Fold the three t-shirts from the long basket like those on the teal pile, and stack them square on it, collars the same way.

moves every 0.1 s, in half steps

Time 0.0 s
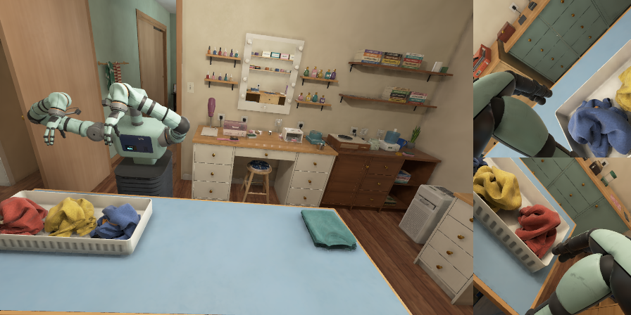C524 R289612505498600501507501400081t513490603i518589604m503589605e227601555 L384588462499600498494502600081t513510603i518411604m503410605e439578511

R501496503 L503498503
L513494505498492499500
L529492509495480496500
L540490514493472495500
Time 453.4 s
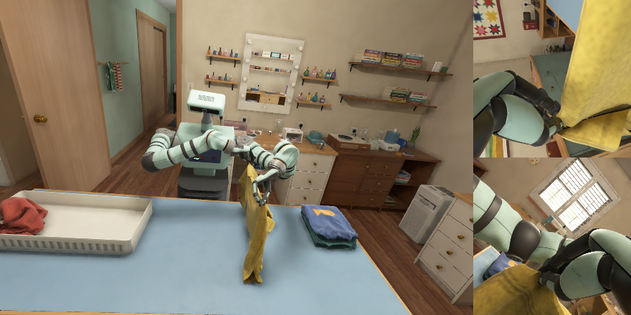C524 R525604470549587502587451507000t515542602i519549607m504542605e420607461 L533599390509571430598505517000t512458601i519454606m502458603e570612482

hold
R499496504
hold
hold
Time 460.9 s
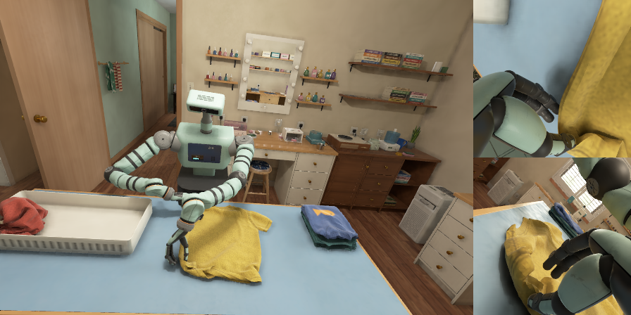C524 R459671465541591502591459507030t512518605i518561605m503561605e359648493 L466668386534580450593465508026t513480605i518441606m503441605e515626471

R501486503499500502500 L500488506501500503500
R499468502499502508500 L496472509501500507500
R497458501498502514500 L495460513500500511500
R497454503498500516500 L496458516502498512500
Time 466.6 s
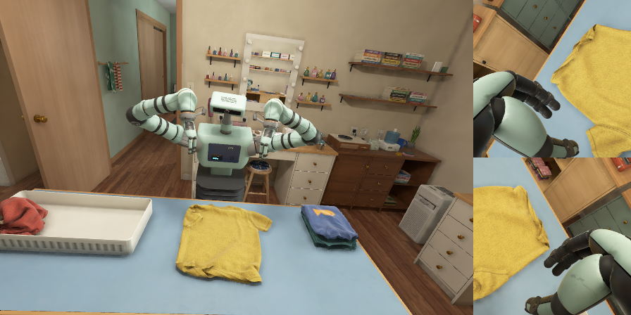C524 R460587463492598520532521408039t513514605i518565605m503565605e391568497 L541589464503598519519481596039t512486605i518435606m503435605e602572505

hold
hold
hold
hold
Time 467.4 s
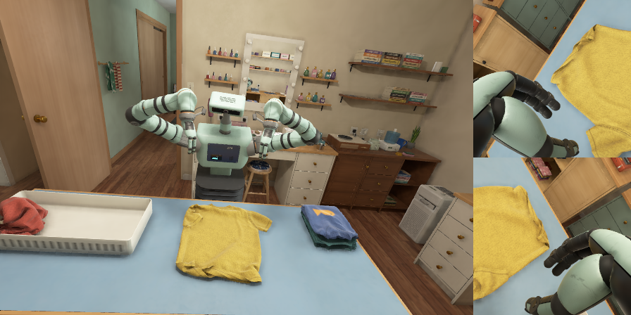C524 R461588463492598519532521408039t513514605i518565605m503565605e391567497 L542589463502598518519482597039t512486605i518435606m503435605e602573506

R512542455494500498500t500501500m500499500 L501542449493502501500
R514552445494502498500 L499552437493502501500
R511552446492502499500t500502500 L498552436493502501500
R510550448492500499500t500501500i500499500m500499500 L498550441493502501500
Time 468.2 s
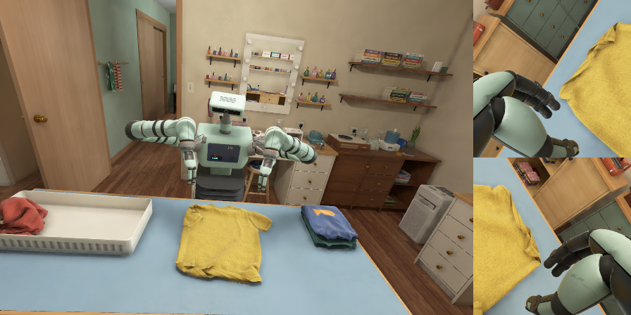C524 R466612438495599510531511406036t513515605i518564605m503564605e394582485 L542613435500600509522491597039t512486605i518435606m503435605e599593493

R511552446492502499500 L496550440490502503500m500501500
R511550446492500499500m500499500 L498550441490502503500
R510548448493500497500t500501500 L500548442491502501500
R510550448491502496500i500499500m500499500 L497548443491502501500
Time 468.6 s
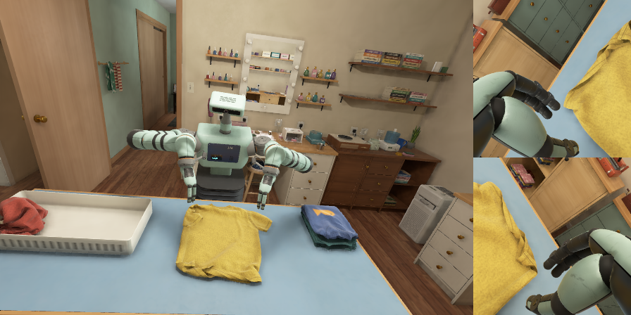C524 R469624425497600505530506405034t513516605i518562605m503563605e398590480 L541625421499600504524496597039t512486605i518435606m503436605e596604489

R511550446490502498500i500499500 L497550443491502501500i500501500
R510550448492502499500t500501500i500499500m500499500 L498550441490502503500
R510550448493502497500 L499550439490502503500
R512550449491502496500t500501500i500499500m500499500 L499550439491502501500
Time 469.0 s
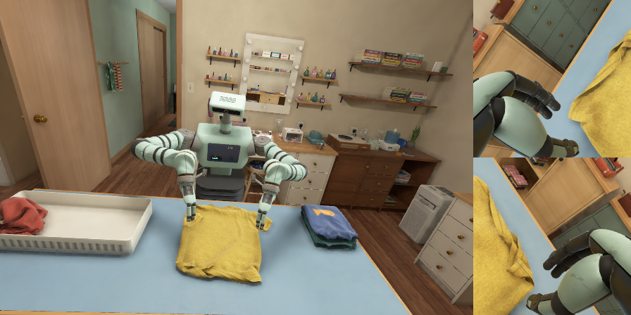C524 R471636413498600500529501404032t513517605i518561605m503562605e403599476 L541637406498600499525502597038t512486605i518436606m503436605e590613485

R514548450490500498500i500500501 L496550440491502501500t501499500
R513548447490500498500t500501500i500499500m500499500 L496550440490502503500
R511550446493502497500 L498550441490502503500
R510550448493502497500t500501500i500498500m500499500 L499550439491502501500
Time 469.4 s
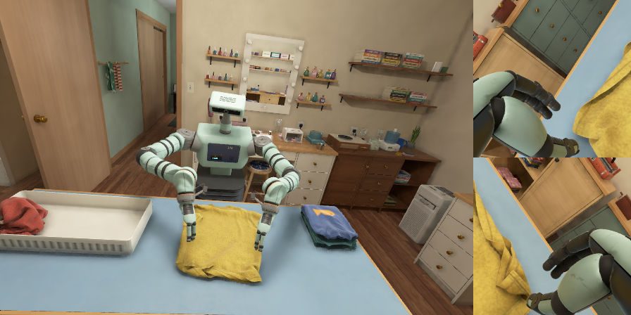C524 R474648400500600496529496404030t513518605i518560605m503561605e410608472 L540649392497600494527507596037t513486605i518436606m503436605e581619482

R511548452492502499500i500499500 L499548444491502501500
R505544465 L499544459
R502542479498500499500 L502540475
R502540486502500501500 L500538483
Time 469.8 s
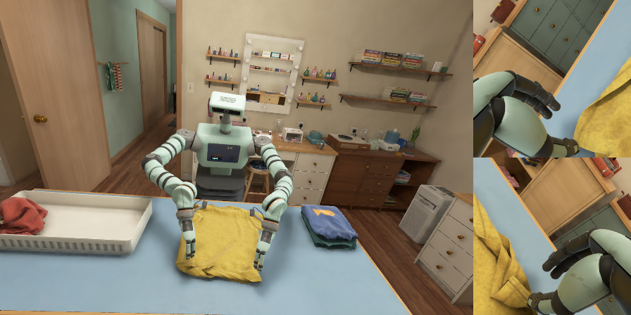C524 R475659393500600494528494404029t513518605i518559605m503560605e416614470 L540660383496600491528509596037t513486605i518436606m503436605e571622479

R502540490 L499538487
R501536496502500501500 L499536493
R500528500 L500532500
R499526502 L500530504
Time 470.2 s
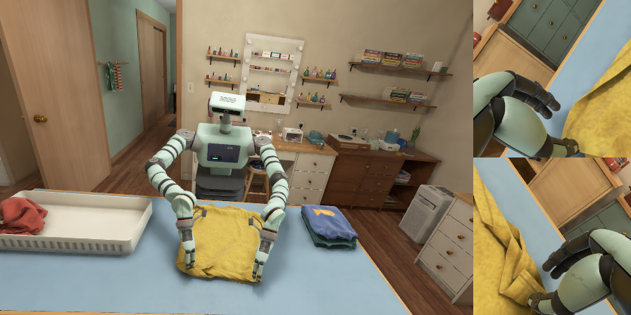C524 R475667391499600496529496404029t513518605i518559605m503560605e420619470 L540668381496600491528510596037t513486605i518436606m503436605e567625479

R500526504 L500532506
R500524504 L500532506
R499524502 L500528504
R499514502 L500516504
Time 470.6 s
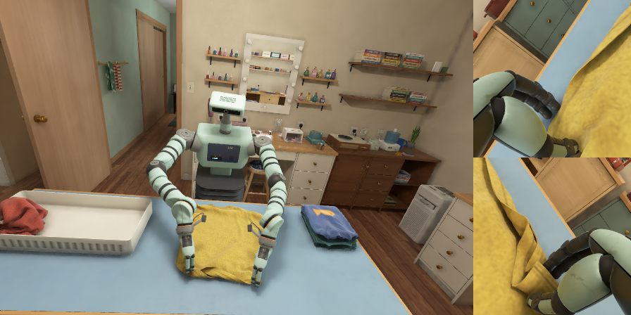C524 R475673391499600495528496404029t513518605i518559605m503560605e421622470 L540675381496599491528510596038t513486605i518436606m503436605e565628479

hold
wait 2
Lt500501500
hold
R502496501
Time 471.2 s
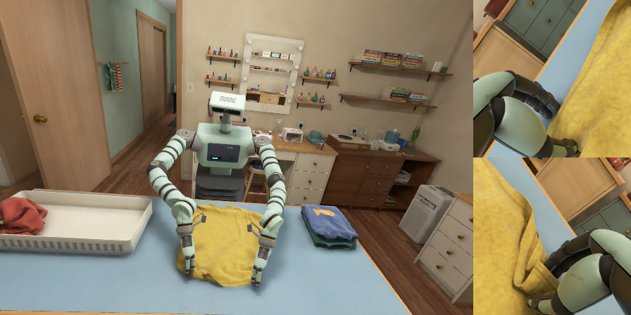C524 R475673391500600495528496404029t513518605i518559605m503560605e421623470 L540675381496600491528510596037t513485605i518436606m503436605e564628479

L502502505497500501500
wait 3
Lt500501500
hold
Rt500502500i500499500m500499500 Li500501500m500501500
Rt500503500 Lt500499500i500502500
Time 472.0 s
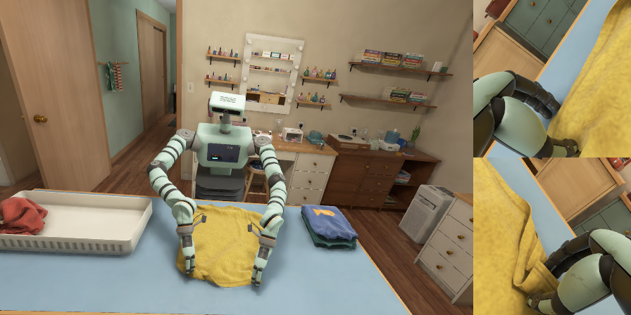C524 R475673391500600495528496404029t513519605i518559605m503560605e421623470 L540675381496599490528510596037t513485604i518436606m503436605e565628479

Rt501514497i500491498m500496499 Lt501482496i499512497m500506498
Rt502524492i499484495m500492497 Lt503467489i499522493m501511496
Rt502524491i499484495m500491497 L500502504t504462484i499525491m501514496
Rt500511496i500493498m500495499 Lt502479491i500514495
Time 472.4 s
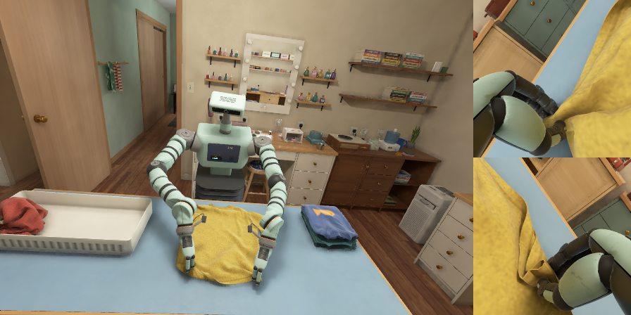C524 R475673391499600495528496404002t514536600i517548602m503553603e421623470 L540676381496599490528510596003t514464599i517451602m504446602e565629479

Rt500501500i500498500m500499501 Lt501491497i500508498m500504500
Rt500497502i500499501 Lt500497500i501505500m500501502
Rt500496502i500500501m500501501 Lt500501501i500503500m499500501
Rt500496502i500501501 Lt500502501i500502500m500499501
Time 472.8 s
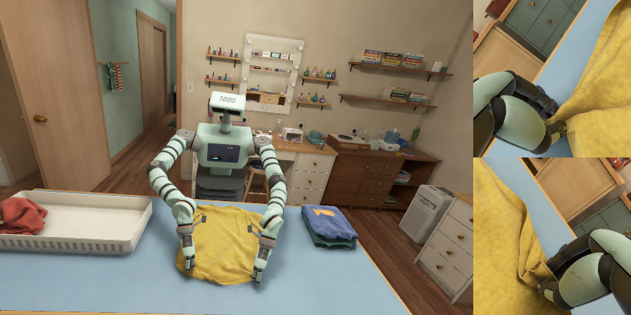C524 R475673391499600495528496404004t514534602i517549604m503552604e421623470 L540676381496599490528511596003t514465601i517451603m504449604e565629479

Rt499494502i500503501m500501501 Lt499506502i500498501m500497501
Rt499492502i501505501m500502501 Lt499511503i500493502m500495502
Rt499492502 Lt499511503i500493502
Rt500495501 Lt499511503
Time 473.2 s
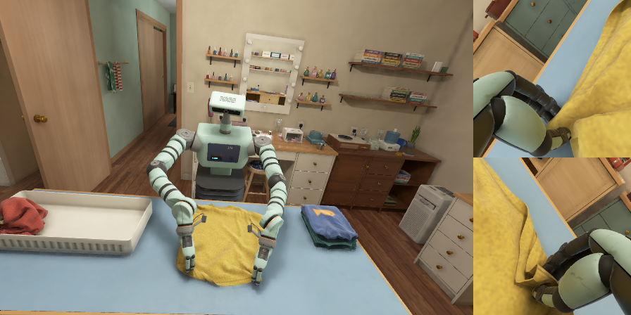C524 R475673391500600495528496404015t513526604i518553605m503553605e421623470 L540676381496599490528511596016t513473603i517445605m504444605e565629479

Ri500501500 Lt499510502
Lt500509502
Rt500501500 Lt500505501i500501500m500501500
Rt500504499i500498500m500499500 Lt500496499i500504499m500502499
Rt501513496i499492498m500496499 Lt501485496i500510497m500505498
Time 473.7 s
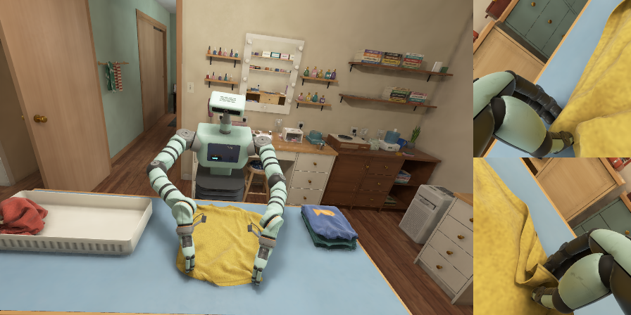C524 R475673391500600495528496404015t513526604i518553605m503554605e421623470 L540675381496599490528511596019t513476604i517445605m504444605e565628479

Rt500503500i500499500m500499500 Lt502477492i500514495m500508497
Rt501510497i500494498m500497499 Lt503478491i500514495m500507497
Rt502515494i500490496m500494498 Lt502486494i500509497
Rt502520490i499486494m500492497 Lt502483492i499512495m500505498
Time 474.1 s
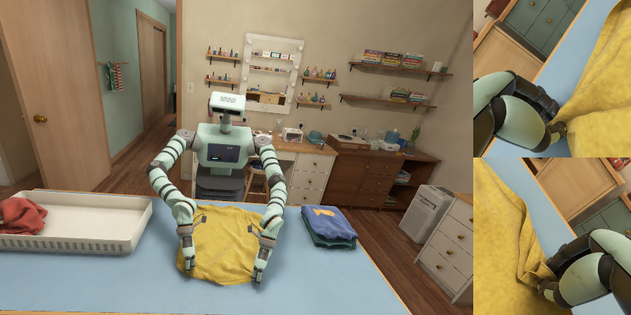C524 R476673391499600495528496404000t514536602i518548604m503549604e421623470 L540676381496599490528511596001t513465602i518452604m504450603e565629479

Rt504527483i499481490m501490495 Lt504473484i498520490m500509497
Rt505528482i499479489m501491495 Lt504472482i498521489m500510496
Rt506529482i499478489m501491496 Lt505471481i499522489m501510496
Rm500491496 Lt505470481
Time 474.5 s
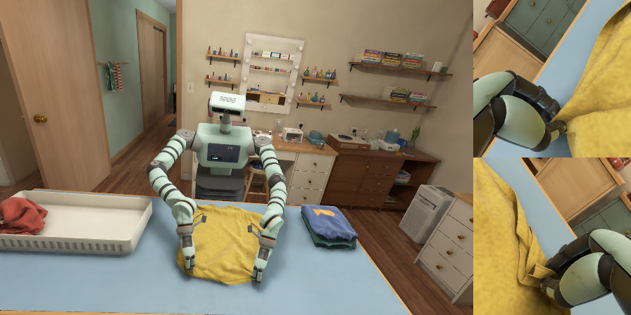C524 R475673391499600495528496404000t512538601i517547604m504547603e421623470 L540676381496599490528511596000t514464601i518452604m503453603e565629479

Rt506529481i499477488m500490496 Li498523488m501509496
Rm500489495 Lt505470480i499524487m500510495
Rt506529481i498478488 Lt505470480
Rt506529480m500488494
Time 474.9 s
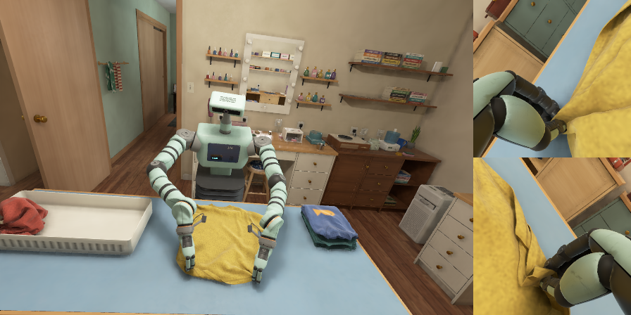C524 R475673391499600495529496404000t512539601i518546604m505547604e421623470 L540676381496599490528511596000t513463602i517452604m503454603e565629479

Rt506530480i498477487 Lt505469480m501510495
hold
hold
Li499525487m501511495
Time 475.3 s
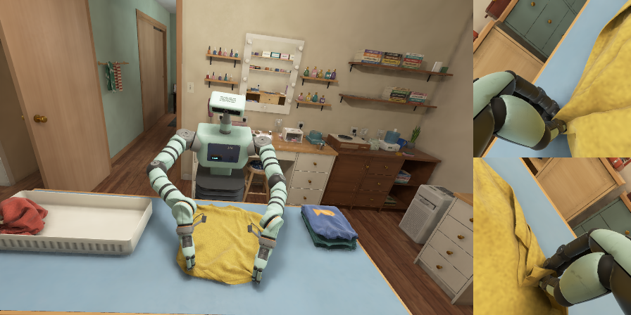C524 R475673391499600495528496404000t513538602i519545604m508547604e421623470 L540676381496599490528511596000t513463602i517452604m504453603e565629479

hold
R497488501 L501490507501498498500t505469479
R493468501502500501500 L506470513505496498500t505468479i499525486m499511494
R487450499504500501500 L508450516507494499500
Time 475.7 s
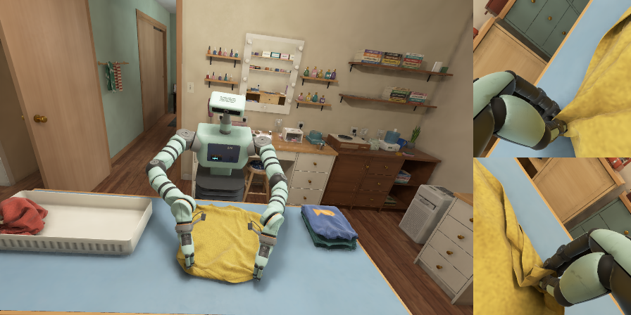C524 R474669391499600496529497404000t513539602i519545604m507547604e421621470 L541672382497600492526508596000t514463602i517453605m504454604e566628479

R486442498504500501500 L510444519507492499500i499525486
R485442500504500501500 L510444519507492499500
R485444500504500500500 L508444518507492499500i499526486m501510495
R486446503504502500500 L509446521507494499500
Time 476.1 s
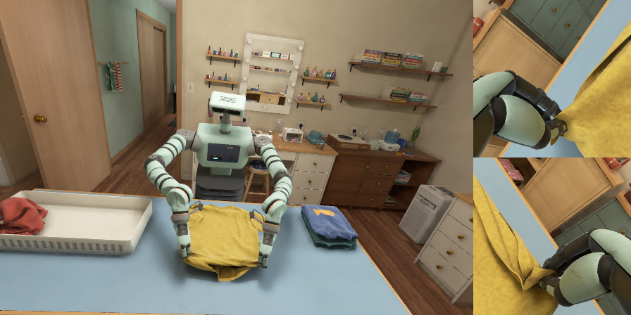C524 R471657390499600500528500404000t513539602i519545604m507547604e419615469 L543660386499600497520503598000t514463602i517453605m502457603e571623479

R490452515504502501500 L506448528504496500500t505467478
R492454525504500501500e487472501 L503450536504496500500i498527485e526482504
R492456529504502501500 L504452538504496500500
R492456529504502501500 L505452536504496500500t505466477m503509495
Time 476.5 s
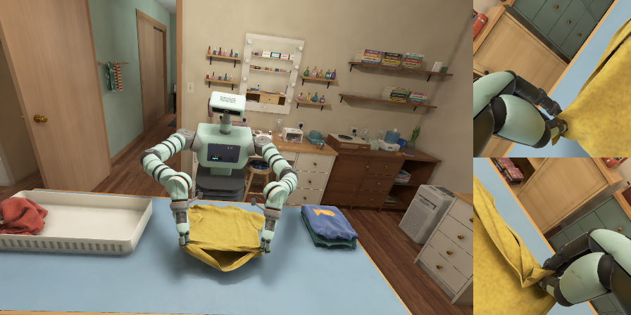C524 R469647395498600502527503404000t513539602i519545604m507547604e415609470 L544650393499600500517500599000t514463603i518453605m502458603e578620481

R491456529504502501500 L503452536504496500500
R491456529504502501500 L503452536506496500500
R491456529506502502500 L503454536506496500500i497528484
R491456529 L503452536504496500500
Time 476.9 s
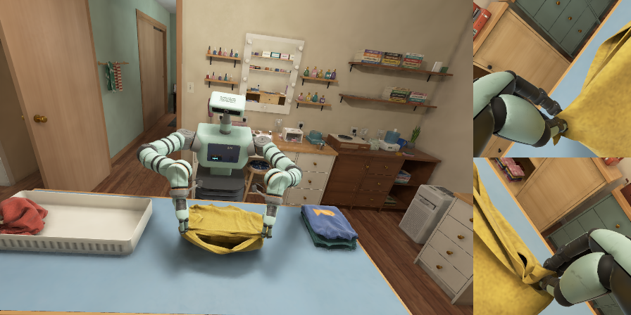C524 R467638401497600505526506404000t513539602i519545604m507547604e411603472 L545640401499600503513497599000t514463603i518453606m502459603e583616482

R493456527504500500500 L503452536504498500500
R493458527506500500500 L503452536504498500500
R491456529506502502500 L505452536504496500500
R492462525 L502458531504496500500
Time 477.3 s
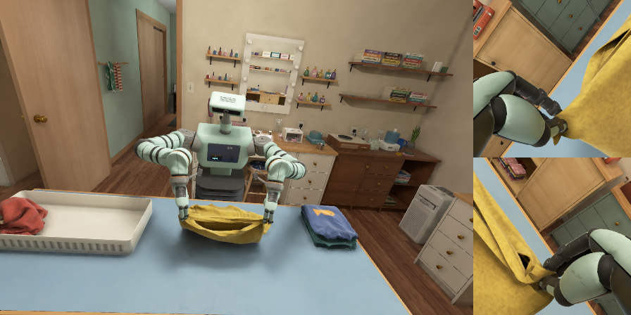C524 R466629407496600508525509404000t513539602i519545604m507547604e408598473 L546630408500600506511494599000t514462603i518453606m502459603e587610484

R495478513 L501476518
hold
hold
hold
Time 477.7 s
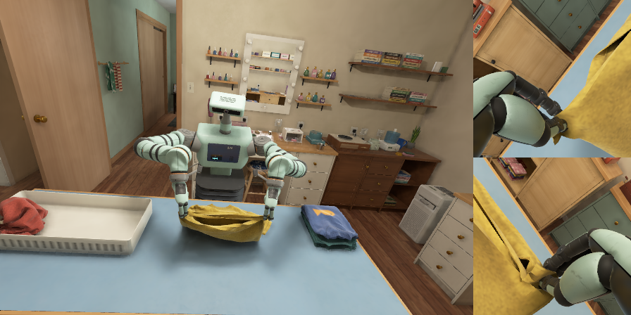C524 R465628407496600508525509404000t513539602i519545604m507547604e407597474 L546629409500600507510493599000t514462603i518453606m502459603e588609484

hold
hold
hold
hold
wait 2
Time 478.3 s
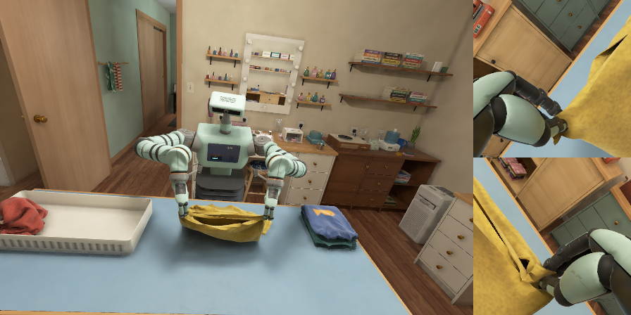C524 R465628407496600508525509404000t513539602i519545604m507547604e407597474 L546629409500600507510493599000t515462603i518453606m502459602e588609484

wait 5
L501496503
Lt504466477
hold
hold
Li497529483m502509495
hold
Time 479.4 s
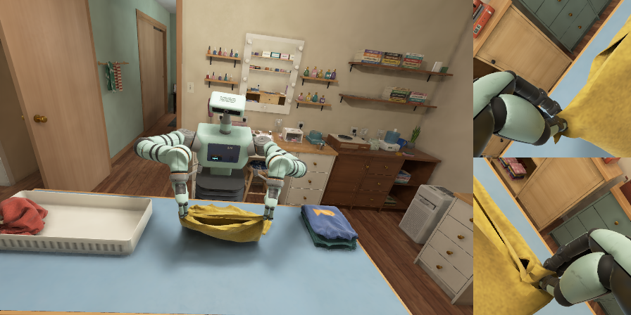C524 R465628407496600508525509404000t513539602i519545604m507547604e407597474 L546629409500600507510493599000t515462603i518453606m504458603e588609484

hold
Lt503466476
hold
hold
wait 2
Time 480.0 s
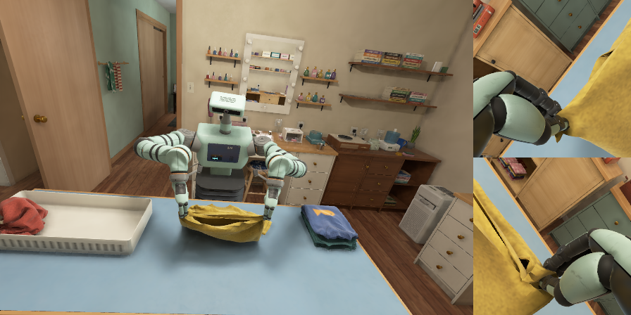C524 R465628407496600508525509404000t513539602i519545604m507547604e407597474 L546629409500600507510493599000t517462603i519452606m506458604e588609484

hold
hold
hold
hold
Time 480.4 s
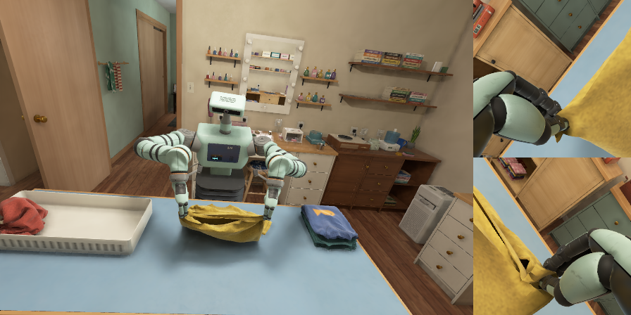C524 R465628407496600508525509404000t513539602i519545604m507547604e407597474 L546629409500600507510493599000t517462603i519452606m506458604e588609484

hold
hold
R499476530 L499476530
R497454555498500499500 L497454555497500501500
R495444565496500499500 L500446565496500500500
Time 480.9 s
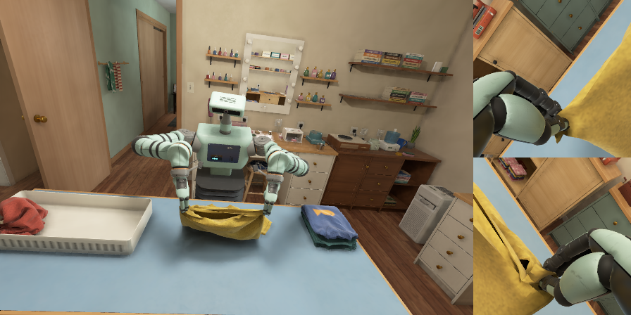C524 R465624413496600508525508404000t513539602i519545604m507547604e404594476 L546624415499600506510494599000t517462603i519452606m506458604e591606486

R496444568496500499500 L500446565496500500500
R498448564497500501500 L499448562
R499450560498500499500 L498450559500500500500
R498448559498500499500 L497450561498500499500
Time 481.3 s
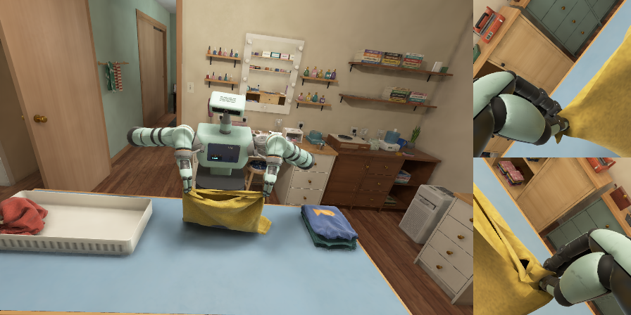C524 R465613427497600504525505403000t513539602i519545604m507547604e397587481 L545613428499600502510498599000t517462603i519452606m506458604e598599491

R497448561498500499500 L498448564497500501500
R496446563498500499500 L497446566497500501500
R498446564498500499500 L497446566
R498446564496500499500 L498448564499502502500
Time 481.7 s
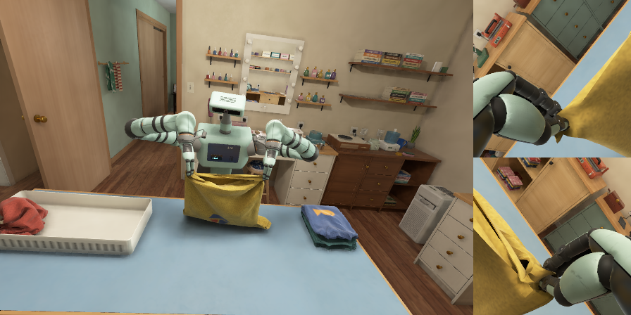C524 R465602440498600502525502403000t513539602i519545604m507547604e393580487 L545602442499600499510501599000t517462603i519452606m506458604e602590497

R499446562 L499448562497502501500
R497442561496498500500 L499442562496502500500
R497438561492494499500 L499436562493504501500
R496436563491494496500 L499436562491506501500
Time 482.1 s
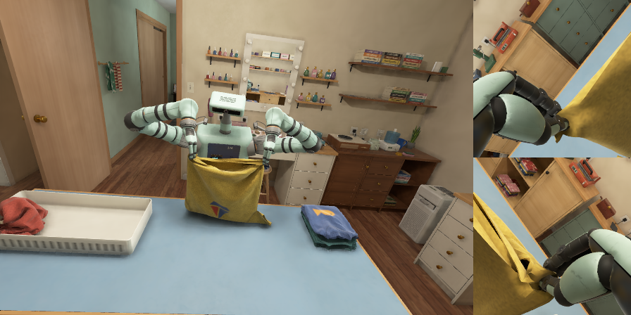C524 R464590453499600497527497404000t513539602i519545604m507547604e390573493 L544590455498600495512505599000t517462603i519452606m506458604e605581504

R496436563491494496500 L498436564491506501500
R498436564492494499500 L498436564492506503500e505472526
R499436562493494497500 L499438562492506503500
R497436561493494497500 L499436562491506501500
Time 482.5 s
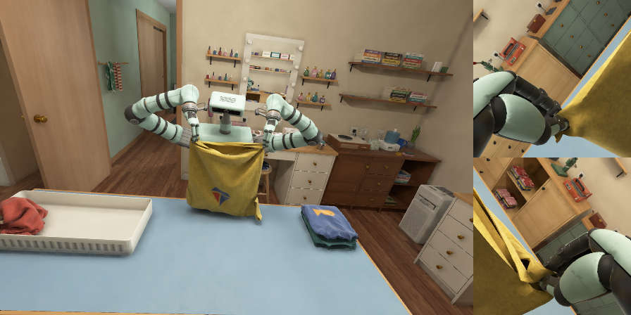C524 R464577466502599490530490405000t513539602i519545604m507547604e388567500 L544577467496599488516513598000t517462603i519452606m506458603e607574511

R496436563490494498500 L499436562491506501500
R496436563490494498500 L496436563491506501500
R496438563493496497500 L498436564491506501500
R495444561493498497500 L498444559493504501500
